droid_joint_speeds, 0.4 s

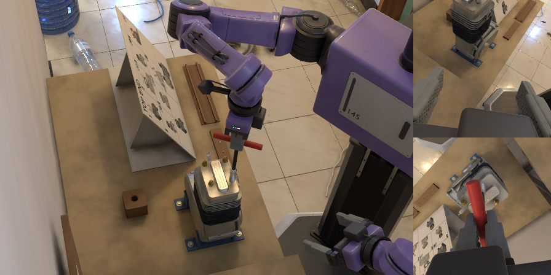R joints 94 57 113 122 49 144 77, 390 -197 449, 0 0 -100, 91 42 0, 13. L joints 106 65 70 124 -28 -52 -48, 395 63 365, -10 -80 -59, -99 13 0, 94. Torso joints 832. Base. Camera 1100 268 1592, -47 -37 -80, -66 75 5

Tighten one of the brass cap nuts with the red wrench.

[-0.02, -0.01, 0.01, -0.02, -0.02, 0.02, 1.85, 0.89, 0.00, 0.00, 0.00, 0.00, 0.00, 0.00, -0.01, 0.00, 0.001, 0.000, 0.000, 0.000]
